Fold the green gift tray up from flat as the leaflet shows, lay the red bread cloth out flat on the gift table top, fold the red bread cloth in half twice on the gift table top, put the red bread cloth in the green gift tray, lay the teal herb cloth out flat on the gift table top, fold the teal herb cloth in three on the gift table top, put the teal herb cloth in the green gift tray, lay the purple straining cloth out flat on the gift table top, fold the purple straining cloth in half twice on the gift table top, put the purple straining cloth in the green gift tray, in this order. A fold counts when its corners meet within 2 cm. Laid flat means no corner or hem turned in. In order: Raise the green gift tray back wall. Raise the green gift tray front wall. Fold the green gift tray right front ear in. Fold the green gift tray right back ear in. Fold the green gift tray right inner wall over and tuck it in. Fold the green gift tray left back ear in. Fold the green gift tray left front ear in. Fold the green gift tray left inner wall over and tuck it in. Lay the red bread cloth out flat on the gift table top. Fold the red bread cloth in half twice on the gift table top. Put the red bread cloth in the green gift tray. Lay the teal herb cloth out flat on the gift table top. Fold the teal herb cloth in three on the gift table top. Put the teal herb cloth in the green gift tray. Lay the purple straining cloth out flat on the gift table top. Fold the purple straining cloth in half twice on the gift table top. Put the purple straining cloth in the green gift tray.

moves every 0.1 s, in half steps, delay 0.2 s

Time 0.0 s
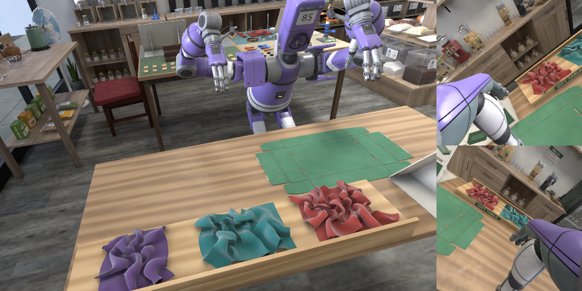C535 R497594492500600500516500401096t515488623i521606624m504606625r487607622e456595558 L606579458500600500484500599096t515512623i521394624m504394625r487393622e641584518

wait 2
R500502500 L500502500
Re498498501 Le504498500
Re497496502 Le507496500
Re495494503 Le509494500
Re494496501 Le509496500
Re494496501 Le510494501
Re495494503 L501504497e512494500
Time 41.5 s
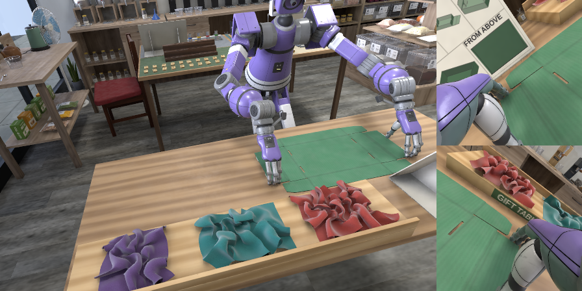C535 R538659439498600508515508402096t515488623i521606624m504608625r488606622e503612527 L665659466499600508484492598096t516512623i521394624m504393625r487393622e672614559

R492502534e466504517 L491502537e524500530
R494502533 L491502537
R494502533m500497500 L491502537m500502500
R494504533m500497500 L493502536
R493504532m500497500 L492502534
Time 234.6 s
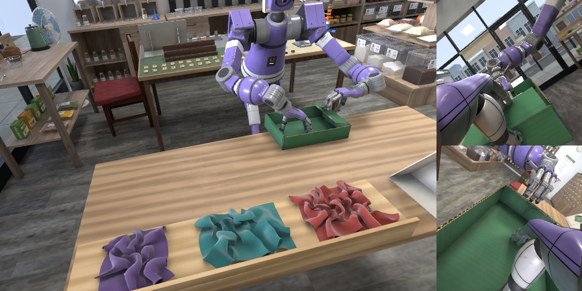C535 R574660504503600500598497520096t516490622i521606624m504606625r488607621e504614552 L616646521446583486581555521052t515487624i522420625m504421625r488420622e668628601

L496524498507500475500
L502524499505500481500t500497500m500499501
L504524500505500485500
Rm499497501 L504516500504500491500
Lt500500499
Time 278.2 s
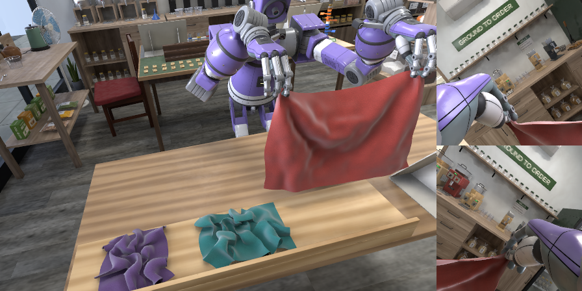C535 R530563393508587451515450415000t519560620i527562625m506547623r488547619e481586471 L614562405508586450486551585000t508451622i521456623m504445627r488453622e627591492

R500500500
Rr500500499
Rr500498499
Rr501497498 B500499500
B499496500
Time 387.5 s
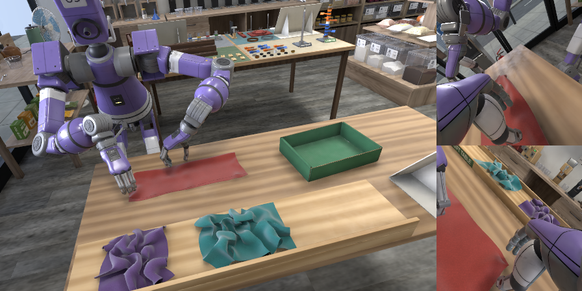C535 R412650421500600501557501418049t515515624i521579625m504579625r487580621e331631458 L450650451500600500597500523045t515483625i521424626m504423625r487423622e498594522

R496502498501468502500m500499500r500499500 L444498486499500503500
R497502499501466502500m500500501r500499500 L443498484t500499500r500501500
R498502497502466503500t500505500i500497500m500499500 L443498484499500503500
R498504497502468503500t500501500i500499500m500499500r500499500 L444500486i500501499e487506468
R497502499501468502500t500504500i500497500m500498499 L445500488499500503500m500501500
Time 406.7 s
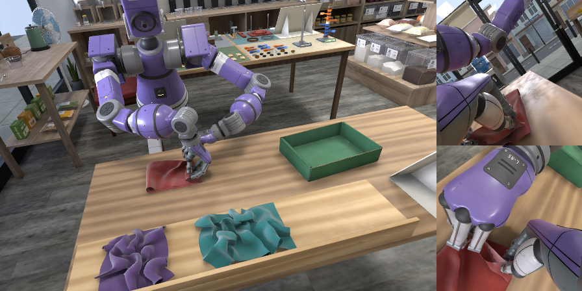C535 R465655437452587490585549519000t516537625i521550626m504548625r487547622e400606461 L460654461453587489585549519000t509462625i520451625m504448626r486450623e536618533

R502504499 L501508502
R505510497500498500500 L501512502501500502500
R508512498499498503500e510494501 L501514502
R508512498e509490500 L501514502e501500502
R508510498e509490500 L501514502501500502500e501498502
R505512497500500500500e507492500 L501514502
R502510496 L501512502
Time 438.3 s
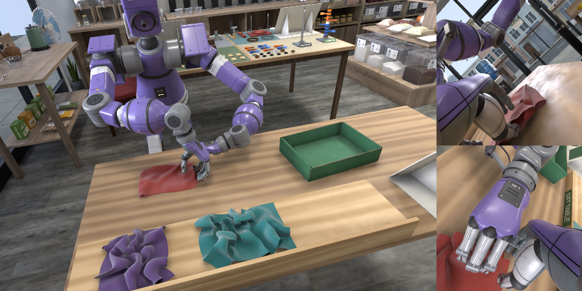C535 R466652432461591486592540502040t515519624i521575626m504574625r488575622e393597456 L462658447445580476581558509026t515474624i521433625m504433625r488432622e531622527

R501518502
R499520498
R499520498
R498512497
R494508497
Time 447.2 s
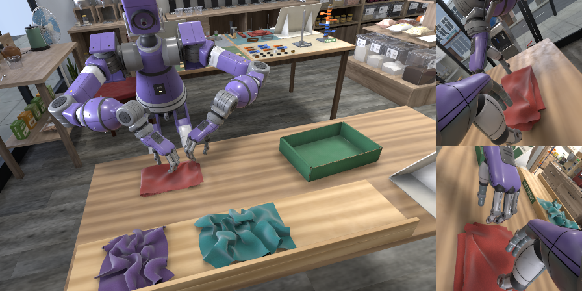C535 R443646439490599504592511463043t515518624i521576625m504576625r487576622e354602470 L470647454488599493583514553044t515483625i521424625m504424625r488423622e535603532

L510500469 B484499500
L510500469 B484499500
L509500467 B483499500
L508500470 B484499501
L507500473 B485499501
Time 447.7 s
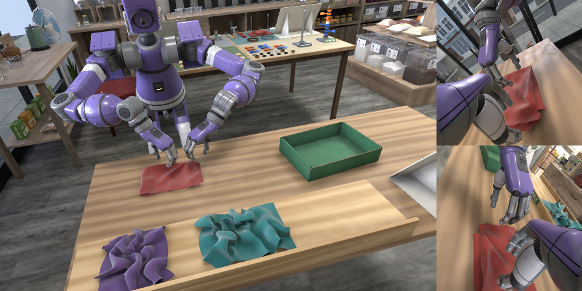C535 R440646449490599504592511462043t515518624i521576625m504576625r487576622e352602478 L470647454488599493583514553044t515483625i521424625m504424625r488423622e529603535

L508500474 B486499500
L507500475 B487499500
L508500477 B488499500
L507500480 B490499500
L504500484 B491499500
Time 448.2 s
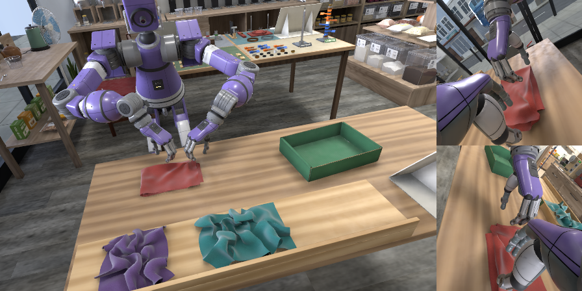C535 R438646456490599504592511463043t515518624i521576625m504576625r487576622e350602486 L470647455488599493583514553044t515483625i521424625m504424625r488423622e524604537

L503500485 B493499500
L503500489 B494500500
L504500491 B496500500
B497500500
hold
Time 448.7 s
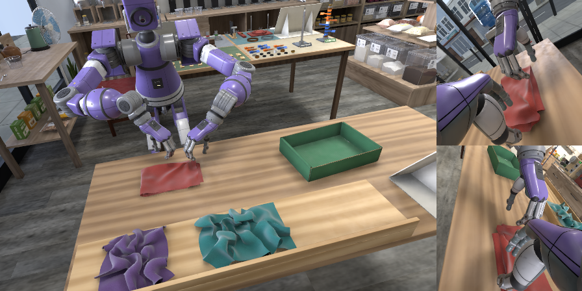C535 R436646460490599504592511463043t515518624i521576625m504576625r487576622e348602490 L470647455488599492583514553044t515483625i521424625m504424625r488423622e520604539

hold
hold
R501502497496512493500 L497502502498500504500t500498500i500501500m500501500r500501500
R502504496493524488500 L496504505494500510500t500496499r500503500
R502504496491530484500i500499500m500499500 L494506506493500511500t501490499i500505500m500502500
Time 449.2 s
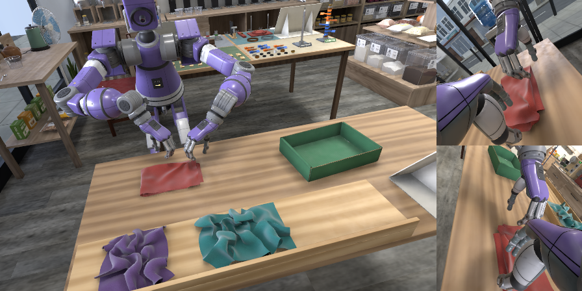C535 R436646461490599504592511463043t515518624i521576625m504576625r487576622e348602491 L470647455488599492583514554044t515483625i521424625m504424625r488423622e519604539

R503504494491530484500t500501500r500499500 L494504506493500511500t500499500i500501500m500500501r500503500
R501506495493528483500t500504500i500498500 L493504504493500511500t500496500i500502500m500502500
R502506496492528486500t500501500m500499500 L493506504493500511500t499501500i500501500m500502500r500502500
R504506495492530486500t500504500i500498500m500498500 L493506504493500511500t500498500
R503506494491530484500t500499500i500501500m500499500r500499500 L494506506493500511500t500493499i500504500m500502500r500502500
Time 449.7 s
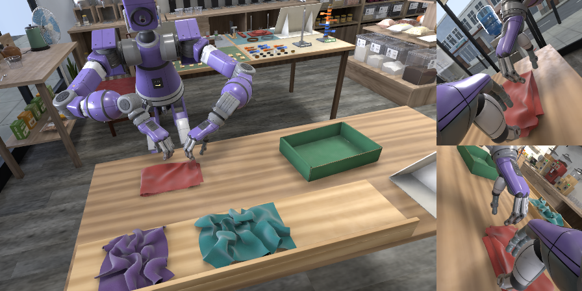C535 R437647460502600499582497442042t515518624i521576625m504575625r487576622e343607494 L468648456480597487582524553037t515477624i521426625m504425626r488426622e521608543

R501508495491530484500i500500501 L494506506494500513500t500501500i500500501m500501500
R502508496491530484500t500499500 L494506506493500511500t500496499i500503499m500502499r500502500
R504506495491530484500i500499500 L494508506493500511500t500502501i500502500m500502500r500502500
R504506495491528484500i500498499r500499500e506528515 L493506504493500511500t500499500m500501500r500503500
R505506497491528484500t500501500m500499500 L493506504493500511500t500494499i500504500m500502500r500502500
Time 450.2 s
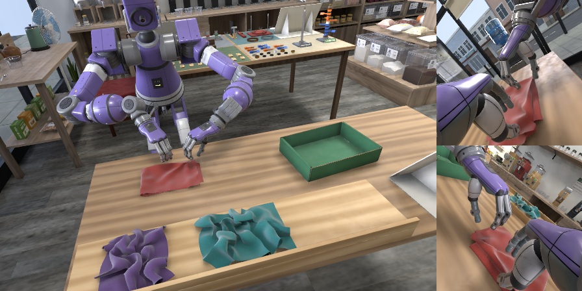C535 R438649458515598489561482423040t515520624i521575626m504574625r487575622e342615498 L466649457470593481578536551031t515474624i521429626m504428625r488429622e521612547

R504508495491530484500t501500500m500499500 L494506506493500511500t500499500i500503500m500504500r500502500
R502508496491530484500t501505500i500498500r500499500 L494506506494500513500t500498500i500502500m500501500
R502506496492530486500t500501500i500500501m500499500 L494506506494500513500t500495499i500503499m500502500r500502500
R504506495492530486500t500505499i500499500m500498499 L493506504493500511500t500500501i500501500m500503500
R504508495492526486500t499499500i500501500m500499500 L495506503492500509500t500497500i500502500m500502500
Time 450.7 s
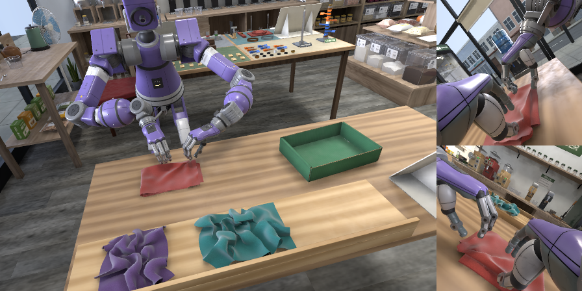C535 R440650456524594476535468412038t515520624i521573625m504573625r488574622e345624503 L464651458460588474574547548024t515471624i521434625m504431625r488432622e520617551

R503506498493516492500t500499500 L497504502495500507500t500503501i500499501m500501500
R502502499496506498500 Lm500501500
hold
hold
R502510499
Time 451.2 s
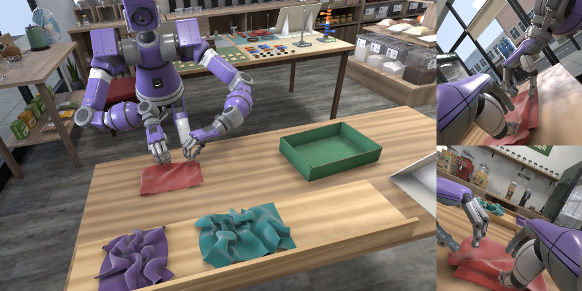C535 R441651455528589464512460409035t515522624i521573625m504572625r488573622e350631507 L463652459453583470570556545021t515470624i521435625m504433625r488434622e519622553

R503520498e502502499 L500502500
R504526500e501504502 L500510500
R503524498 L500518500
R504522500 L502520499
R503522501 L502522499
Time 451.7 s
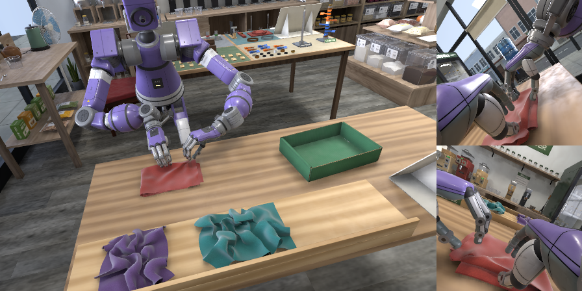C535 R441655455528589464512460409036t515522624i521573625m504572625r488573622e350631507 L463653459453583470570556545022t515471624i521434626m504434625r488434622e518622553

R502514499 L502522499
L500520500
Rt499497501 L501514497
Rt499496501 Le502496499
Rt499495501 Lt499503501
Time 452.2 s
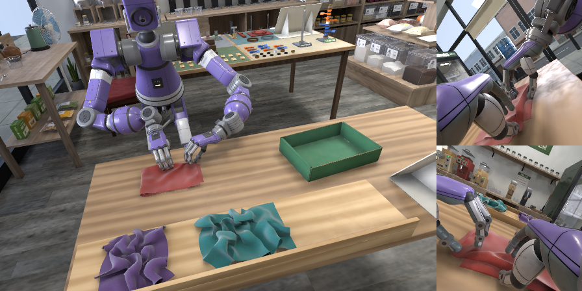C535 R442658455528589464512460409033t516524624i521573625m504572625r488573622e351633508 L463658459453583470570556545022t515471624i521434626m504434625r488434622e516625553

L500504500t499504501
Rt499494501 Lt499505501
L496504500t499506501
Rt499493501 L493504500
Rt499492501 L490504499t499506501
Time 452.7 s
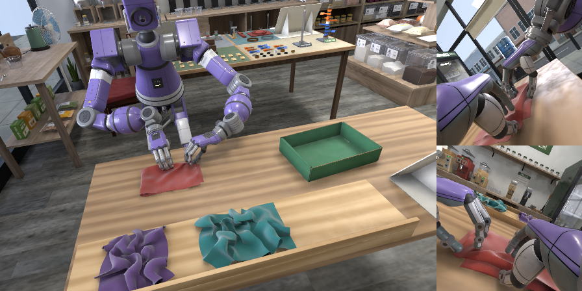C535 R442658455528589464512460409033t515524624i521573625m504572625r488573622e351632508 L463658458453583470570556545019t515469624i521434626m504434625r488434622e517624553

L488506500t500506501
Rt499492501 L488506500t500506501
Rt498491501 L489506501
L489504501t501506501
Rt498491501 L488506500t501506501
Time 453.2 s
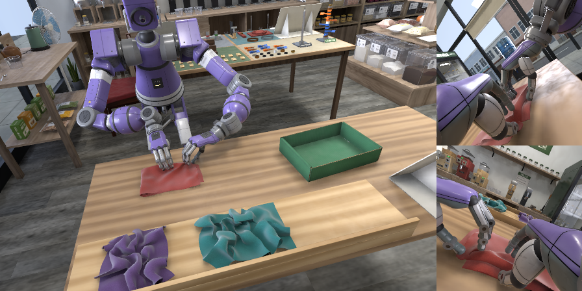C535 R442658454528589464512460409034t515523624i521573625m504572625r488573622e351632508 L461658458453583469570556545021t514471624i521434626m504434625r488434622e516624552

Rt498490501 L488506500
L488506500
Rt498490501 L489506501t502506501
L489504501
Rt498489501 L493496500502496499500
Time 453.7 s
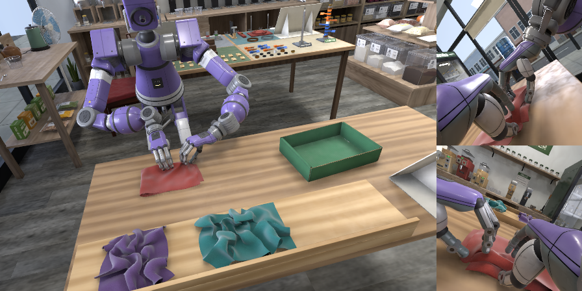C535 R442658454528589464512460409034t515523624i521573625m504572625r488573622e351632508 L458658458453583469570556545022t514472624i521434626m504434625r488434622e516624552

L497484499502492496500
Rt498489501 L502476499502490496500
Rt498489501 L502474499502490496500t500498500
L502484499t499496500
Rt498488501 Lt499495499
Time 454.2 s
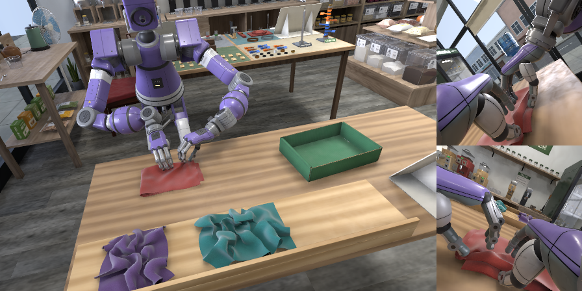C535 R442658454528589464512460409035t515522624i521573625m504572625r488573622e351632508 L457654458457584468568554550027t516477625i521434626m504434625r488434622e518622553

hold
hold
R499498503505500504500 L511486496504494495500t500502500i500498500m500498500r500498500
R501484502507500505500 L524472493510488490500t500503500i500497500m500497500r500497500
R502474499506498506500 L531464494513486486500t500504500i500497500m500496500r500497500e530442492
R504470495507498508500t500498499i500503500m500503500r500503500 L533468493513484486500i500498500r500498500
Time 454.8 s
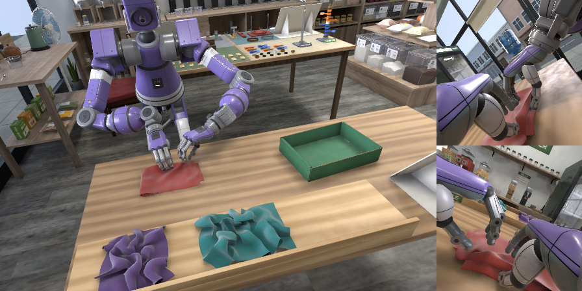C535 R442658454528589465512460409036t515522625i521573625m504572625r488573622e351632508 L458653458458585468568552551022t515472624i521434626m504434625r488434622e520619553

R513474490510498510500t501505499 L537478493512480489500
R526478485516498512500t501503499i500506500m500506500r500506500 L544490493512474493500i500499500r500499500
R534480478517498513500t501502500m500505500 L551496492512470498500
R536480475518498515500e557462467 L551498492512468498500t500501500i500499500m500499500r500499500
R536482475518498515500t501496500i500505500m500506500r500505500e559460471 L549498493513468495500
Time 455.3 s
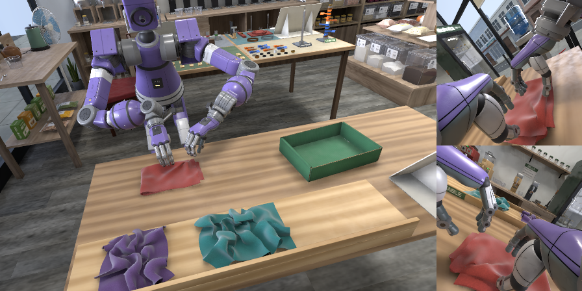C535 R444652453522594473516469406046t514514625i521575625m504575625r488576622e357627502 L467646456473592473563538567030t515476624i521431626m504430625r488430622e527607552

R536482475518498515500t500498500i500502500m500502500r500502500e564460475 L551498492513468495500r500499500
R537484476518498515500t500493500i500507500m500507500r500507500e564460479 L551498492511470496500
R537484476518498515500t500498500i500502500m500502500r500502500 L551498492511470496500t500501500i500499500
R533488481516498512500t500493500i500507500m500507500r500507500 L548498491511470496500
R532492484511500507500t500498500i500502500m500502500r500502500 L548498491514468497500m500499500r500499500
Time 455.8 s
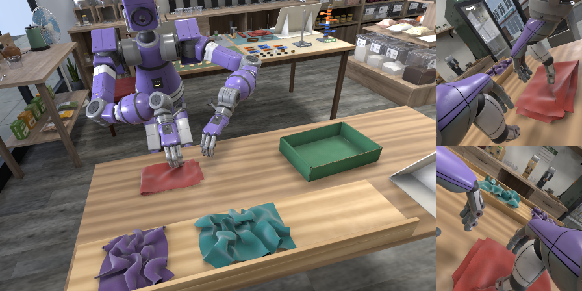C535 R454647447507599491521490403056t515511625i521582625m504582625r487583622e373617495 L483645454484596478540527588032t515477624i521430626m504429625r488429622e529602554

R530498488506500506500t500493500i500507500m500507500r500507500 L551498492514468497500
R528504493t500497500i500502500m500502500r500502500 L551498492511470496500t500501500
R528508496t500492500i500507500m500507500r500507500 L551498492511470496500
R527506494t500497500i500503500m500503500r500503500 L550498490513470495500i500499499e497486486
R527506494t500493500i500507500m500508500r500508499 L548498491513470495500
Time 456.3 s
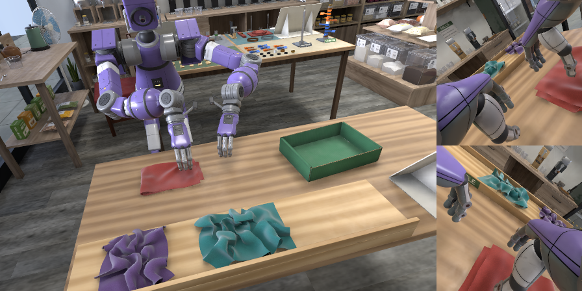C535 R461646443500600501522501402070t515505625i521589625m504589625r487590622e387610494 L495645453492599485516516597033t515477624i521429626m504429625r488428622e529600553

R527508494t500497500i500503500m500504500r500504499e523484501 L548498491513470495500i500499500m500499500r500499500
R525508495t500492500i500508500m500508500r500508500e521482500 L551498492513468495500
R522504494t500493499i500507499m500508500r500507500e520484502 L544498493511472496500
R514502497r500506500e513490502 L527498494505482497500
L511502499
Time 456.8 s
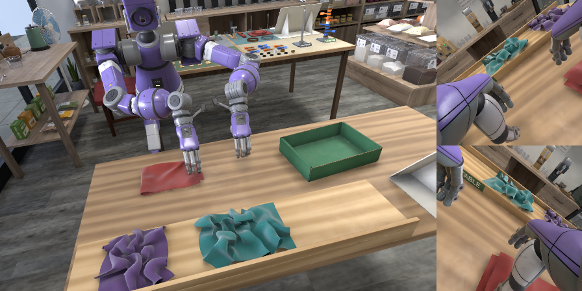C535 R469648442499600500522500402088t515495625i521598626m504598626r487599621e394607495 L510644450499600497485503599035t515478624i521428625m504428625r488427622e528598549

Ri500503499
hold
hold
Ri499504499m500493500r500499500
Rt500499500i497504499m500470494r500481500
